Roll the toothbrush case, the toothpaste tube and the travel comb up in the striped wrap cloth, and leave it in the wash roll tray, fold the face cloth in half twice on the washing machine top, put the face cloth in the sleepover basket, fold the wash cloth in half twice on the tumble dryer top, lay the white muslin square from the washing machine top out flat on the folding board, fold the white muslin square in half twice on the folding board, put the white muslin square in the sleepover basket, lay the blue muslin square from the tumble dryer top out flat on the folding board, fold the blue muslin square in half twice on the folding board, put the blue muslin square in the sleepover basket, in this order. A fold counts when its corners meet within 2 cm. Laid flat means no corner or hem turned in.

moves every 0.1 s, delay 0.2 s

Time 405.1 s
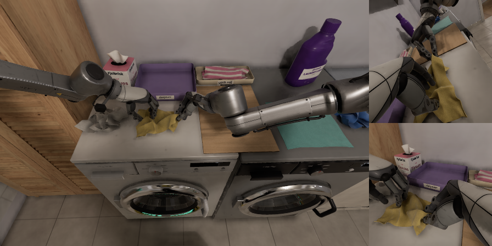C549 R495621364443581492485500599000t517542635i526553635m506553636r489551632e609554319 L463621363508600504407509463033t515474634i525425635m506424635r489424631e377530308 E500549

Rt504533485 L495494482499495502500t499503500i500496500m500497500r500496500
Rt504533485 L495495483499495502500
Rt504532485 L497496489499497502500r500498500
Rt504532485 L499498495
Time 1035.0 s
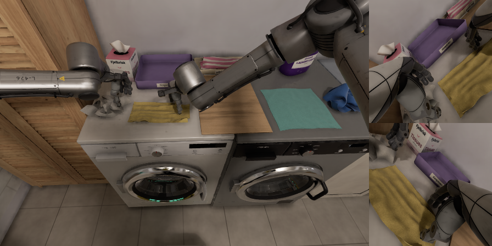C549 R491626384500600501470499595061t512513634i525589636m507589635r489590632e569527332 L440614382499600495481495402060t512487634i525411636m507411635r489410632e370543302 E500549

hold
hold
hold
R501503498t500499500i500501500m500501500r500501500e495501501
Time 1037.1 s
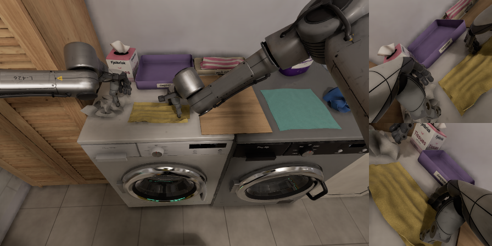C549 R490631384500600501468499595065t512511634i525592636m507591635r489592632e568530332 L440614382499600495480495402060t512487634i525411636m507411635r489411632e369543301 E500549

R501504498
Rt500499499
R502503498t500497499i500502500m500503500r500502500
R502502498
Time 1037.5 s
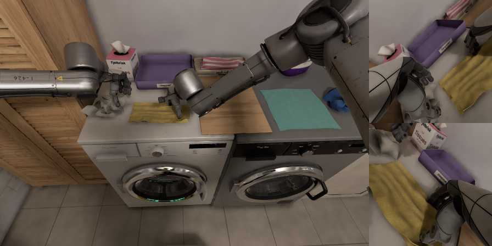C549 R490632384500600501468499595067t512510634i525593636m507592635r489593632e568531333 L440614382499600495480495402060t512487634i525411636m507411635r489411632e369543302 E500549

R502502497t499495500i500504500m500505500r500503500
R502502497m500505500
R502502496t499495500i500504499
Rt499495500i500504499m500505500r500502500
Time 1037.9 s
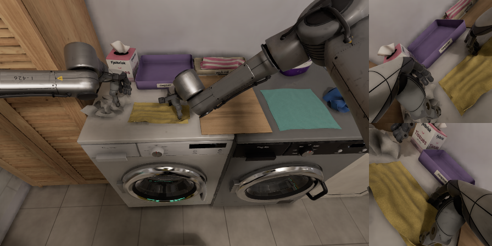C549 R490632384500600501468499595073t511507634i525595636m507595635r489596632e569531333 L440614382499600495480495402060t512487634i525411636m507411635r489411632e369543302 E500549

R502502497t499494500i500504500m500505501r500503500
R502501497t499493500m500505501r500503500
R502502497i500500501
Ri500499500
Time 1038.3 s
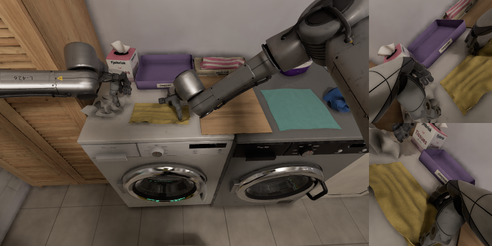C549 R491632383500600501468499595081t511503634i525600635m507599635r488599632e569531332 L440614382499600495480495402060t512487634i525411636m507411635r489411632e369543302 E500549

Rt500499500m500502500
Rt500506501i500497500m500499500r500496500
Rt500512501i500495501m500497500r500495500
Rt500514501i500494501m500496500
Rt500512500
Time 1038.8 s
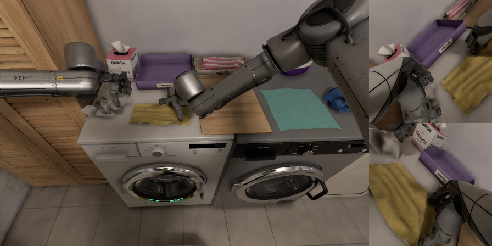C549 R491632382500600502468499595082t510501634i525598635m507600635r488598632e569532332 L440614382499600495480495402060t512487634i525411636m507411635r489411632e369543302 E500549

Rt500507500i500497500r500498500
Rt500503499m500498500r500497500
Rt499501499m500498500r500496500
R501498499t499501500
R501495498t499499500i500501499m500501500r500501500
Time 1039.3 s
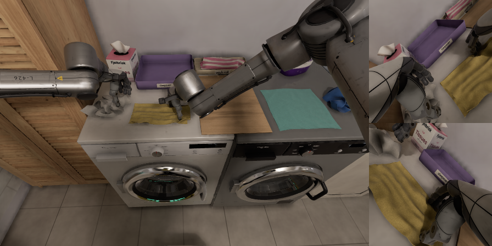C549 R491632383500600501468499595070t512509634i525594636m506596635r489593632e569531333 L440614383499600495480495402060t512487634i525411636m507411635r489411632e369543302 E500549

R502493498t499497500i500502499r500505500
R502491499500501500500t499494500i500505500m500503500r500507500
R504491499500503500500t500499500i500501500m500499500r500502500
R507494500500507500500i500499500
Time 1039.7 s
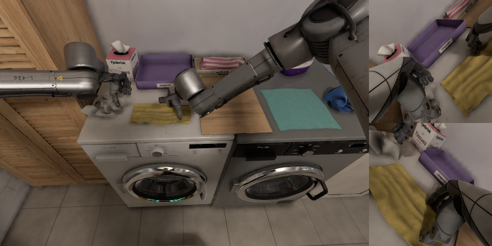C549 R491630382500600501468499595072t512508634i525595635m506596635r489595632e570530332 L440614382499600495480495402060t512487634i525411636m507411635r489411632e369543301 E500549

R510498501500509500500i500497500m500497500
R511499500499510500500t500500499i500499500m500500501r500496500
R511498500499511500500t500505500i500497500m500498500r500494500
R511497500500511500500t500501500i500499500m500499500r500500499e497498500
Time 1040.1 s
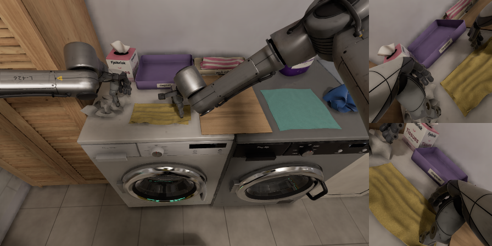C549 R494628383500600501478499598072t511507634i525595635m506595635r489596632e570528332 L440614382499600495480495402060t512487634i525411636m507411635r489411632e369543301 E500549

R511498500500511500500t500503500i500496500m500496499r500499500e497498500
R510498501500510500500t501504500i500495500m500495500r500496500e497498500
R509498500500509500500i500495500m500495500e499499500
Rt501505500i500495500m500495500r500495500
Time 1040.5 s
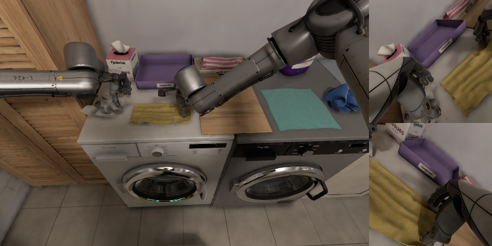C549 R498628383500600500494500600066t512510634i525592635m506592635r489592631e571527331 L440614382499600495480495402060t512487634i525411636m507411635r489411632e369543301 E500549

R502499499t501504500i500496500m500495500r500497500
Rt500505500i500497500m500499500
Rt500499500i500499500m500499500
R501501498t500501500i500499500
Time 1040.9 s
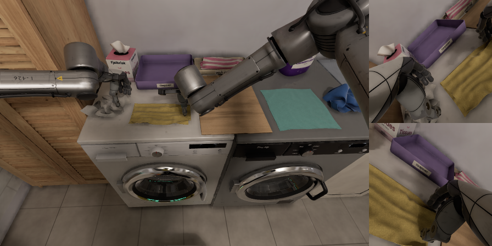C549 R500627383500600500500500600054t513516634i525586635m506586635r489586632e570527331 L440614382499600495480495402060t512487634i525411636m507411635r489411632e369543301 E500549

R502503497t500499500i501500500
R502506497i500501500 L501499499
R501507497i500501500
R500506498
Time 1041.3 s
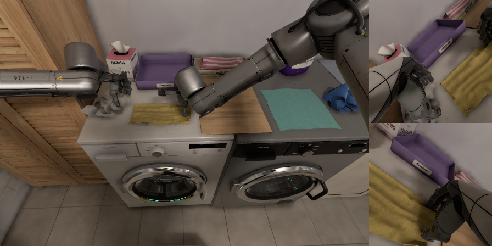C549 R500628383500600500500500600053t513516634i525585635m506586635r489586632e570527331 L440614382499600495480495402060t512487634i525411636m507411635r489411632e369543301 E500549

R501503498
R501501498499500500500
hold
hold
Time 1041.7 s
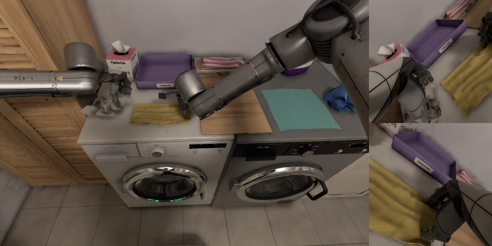C549 R500631382500600500500500600053t513516634i525586635m506585635r489586632e570530332 L440614382499600495480495402060t512487634i525411636m507411635r489411632e369543301 E500549

Rt500498500i500502500m500502500r500502500
R501501498
R501504498r500502500
R501505498
R501505498
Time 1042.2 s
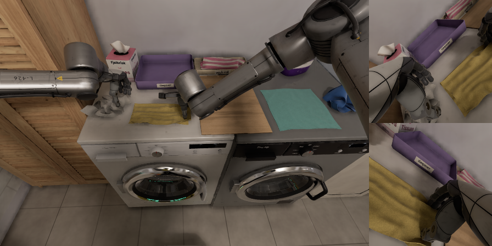C549 R500631382500600499500501600056t513515634i525587635m506587635r489587632e570530332 L440614382499600495480495402060t512487634i525411636m507411635r489411632e369543301 E500549

R501504498500500500500m500501501
hold
Rm500501501
Rt500499500
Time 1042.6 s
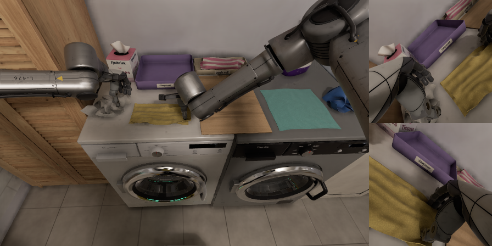C549 R500632382500600500500500600056t513515634i525587635m506587635r489588632e570531332 L440614383499600495480495402060t512487634i525411636m507411635r489411632e369543302 E500549

Ri500501500m500502501
hold
R501503498t499497500i500504500m501505501r500503500
R501503497t499496500
R501503496m501505501
R501502496t499495500i500505500m500507501r500503500
R501502496r500502500
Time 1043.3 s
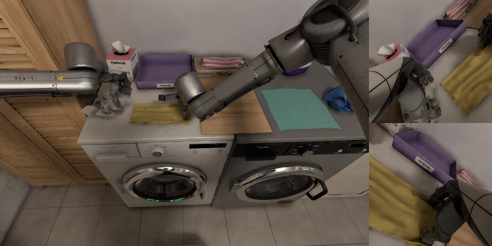C549 R500632382500600500500500600061t512513634i525590635m507589635r489590632e570531332 L440614383499600495480495402060t512487634i525411636m507411635r489411632e369543302 E500549

R501502496t499493500i500506500m500509501r500504500
R501502496t499495500i500504500m500507501r500502500
R501503496t499493500i500505500m500509501r500504500
R501503496i500503500m500508501
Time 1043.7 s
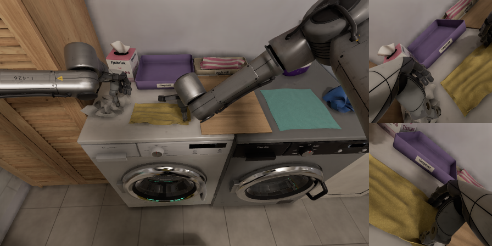C549 R500632381500600500500500600071t511507634i525595635m507594635r489594632e571531332 L440614383499600495480495402060t512487634i525411636m507411635r489411632e369543302 E500549

R501502496t499494500m500510501r500504500
R502502496t499495500i500502500m501510501r500504500
R502503496t499495499i500502500m501509500r500504500
Rt500501500
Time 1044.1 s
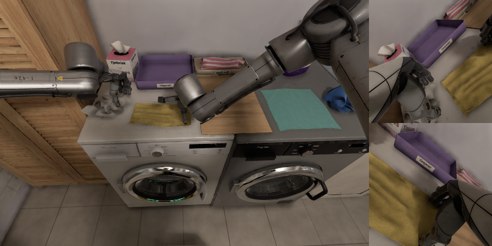C549 R500632380500600501500499600083t510500634i525599635m506601635r488598632e571531332 L440614383499600495480495402060t512487634i525411636m507411635r489411632e369543302 E500549

R501502498t500503500i500498500m500501500r500499500
R501502498t500509501i500494500m499496500r500495500
Rt500513501i500491500m499493500
Rt500511501r500496500
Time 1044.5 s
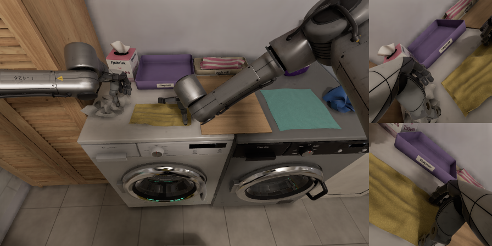C549 R500632379500600501500499600086t510500634i525599635m507606635r488600632e571531332 L440614383499600495480495402060t512487634i525411636m507411635r489411632e369543302 E500549

Rt500506500m500494501r500496500
Rt499502499i500497500m500495500r500495500
Rt499500499i500498500r500495500
Ri500498500m500496500r500495500
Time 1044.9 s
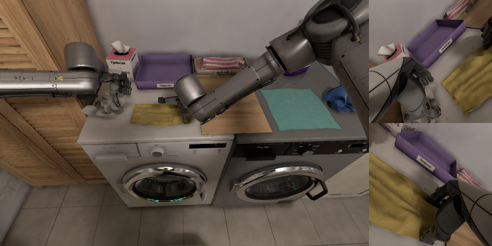C549 R500632379500600500500500600070t512510635i525592635m506599635r488594632e571531332 L440614383499600495480495402060t512487634i525411636m507411635r489411632e369543302 E500549

Rt500501500i500497500m500496501r500496500
Rt500501500r500497500
Rm500497501r500498500
Rr500498500
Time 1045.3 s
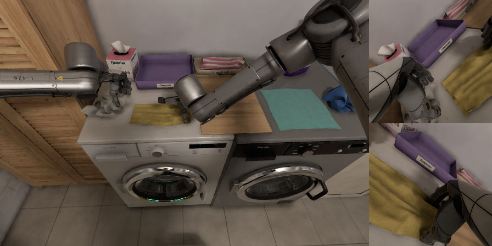C549 R500632379500600501500499600067t512510634i525590635m506596635r489588632e571531332 L440614382499600495480495402060t512487634i525411636m507411635r489411632e369543302 E500549

R501499499500500500500m500497500
R501495498i500499500
R501492498499500500500
R502488498t499498500i500502500m500501500r500503500
R502487499499499500500t500499500i500503500m500500501r500505500
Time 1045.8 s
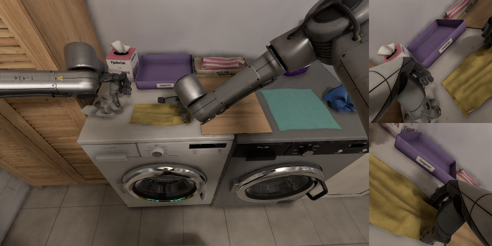C549 R500631379501600501500499600064t512511634i525588635m506592635r489586632e571530332 L440614382499600495480495402060t512487634i525411636m507411635r489411632e369543301 E500549

R505487499499496500500t499496500i500507500m500504500r500510500
R507489500500493500500t500499500i500503500m500501500r500505500
R509489500500492500500t499496500i500505500m500503500r500506500
R509489500500492500500t500499500i500501500m500501500r500502500
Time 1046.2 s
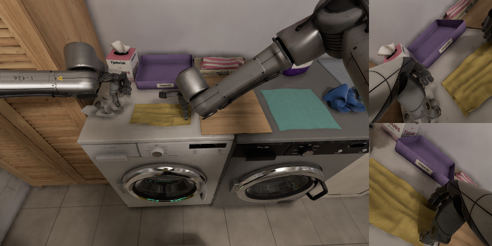C549 R501626379501600499496501600070t512508634i525593635m506595635r489593632e573526331 L440614382499600495480495402060t512487634i525411636m507411635r489411632e369543301 E500549

R509489500500492500500i500501500e512489495
R509489500500491501500t500502500i500498500m500498500r500499500
R509489500500492501500t500503500i500497500m500499500r500498500
R509490500500493500500t500508500i500495500m500498500
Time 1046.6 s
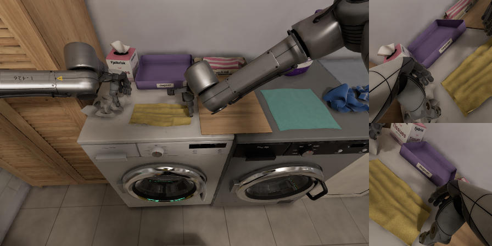C549 R504622379501600500484500599073t511507634i525595635m506596635r489596632e579522329 L440614382499600495480495402060t512487634i525411636m507411635r489411632e369543301 E500549

R506493500500495500500t500501500i500499500m500499500
Rt500498500i500501500
hold
hold
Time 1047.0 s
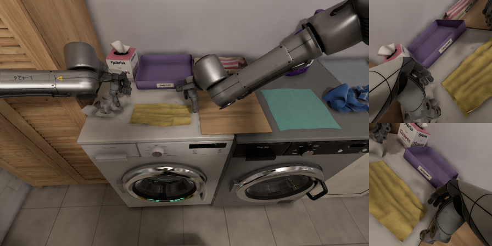C549 R507618379500600500475500597066t512511634i525592635m506594635r489594632e583519327 L440614382499600495480495402060t512487634i525411636m507411635r489411632e369543301 E500549

Ri500501500
hold
R500499497500497500500i500499500r500498500 L503499500500504500500t500499500r500501500
R496499495500491500500t500505500i500496500m500498500 L507499502500511500500t500495500i500503500m500502500
R494499494500486500500t500501500i500498500m500499500r500499500 L510500504501515500500t500499500i500501500m500501500r500501500
R493499493500485500500t501503500i500498500m500496500r500497500 L512500505501516499500t500499500r500502500
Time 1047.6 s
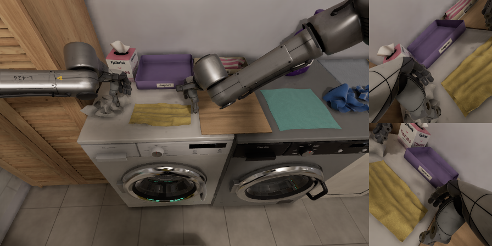C549 R506618379500600500473500596069t512508634i525593635m506594635r489594632e584519327 L440614383499600495478495403059t512487634i525411636m507411635r489411632e369543301 E500549

R493499492500485501500t500504500i500497500m500498500r500495500 L512500505501517499500t500494499i500504499m500503499r500503500
R493499492500485501500t500501500i500498500m500499500r500499500e499498500 L511499505501517499500t500499500i500501500m500501500r500501500
R493499493500485500500t500502500i500496500m500497500r500498500 L511499504501516499500t500498500i500503500m500504500r500503500
R493498493500485500500i500499500m500499500r500497500 L511499504501516499500t500497500i500502500m500501500
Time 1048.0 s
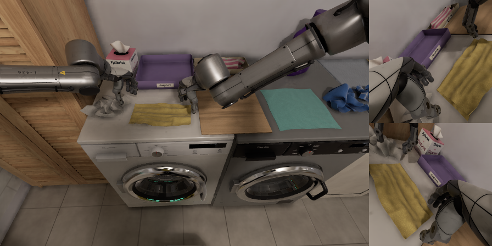C549 R503618377501600500454500589062t512512634i525590635m506591635r489590632e585519326 L445614385498600496456496410054t513483634i525413635m507413635r489413632e371542303 E500549

R493498493500485501500t500507500i500496500m500498500r500494500 L511500504501517499500t500499500i500501500m500501500r500501500
R493498493500485501500t500502500m500498500r500498500 L511500505501517499500t500499500i500502500m500503500r500502500
R493499493500485500500t501504500i500495500m500495500r500497500 L511500505501516500500t500496500i500503500m500502500r500503500
R493499493500485500500t500503500m500495500r500497500 L512499505501516500500t500499500i500501500m500501500r500502500e515497513
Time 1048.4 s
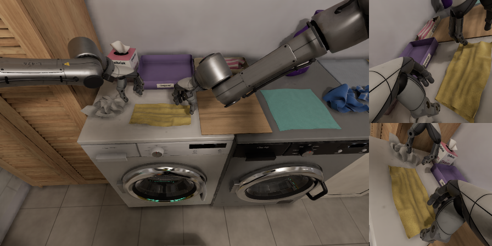C549 R500618374501600500435500576057t513515634i525587635m506589635r489586632e585518326 L449615387499600497435497424048t514480634i525416635m507415635r489416632e374540306 E500549

R493498493500485501500t501504500i500496500m500495500r500495500 L511499505501517499500t500498500i500503500m500503500r500503500
R494498492499485501500t500500499i500499500m500498500 L511499505501517499500t500497500m500501500
R492499493499485500500t500505499i500496499m500498499r500497499 L513500503501517500500t500492499i500505500m500502500r500503500
R488500494500485500500t500501500i500499500m500498500 L517502500500516500500t500499500i500501500m500502500
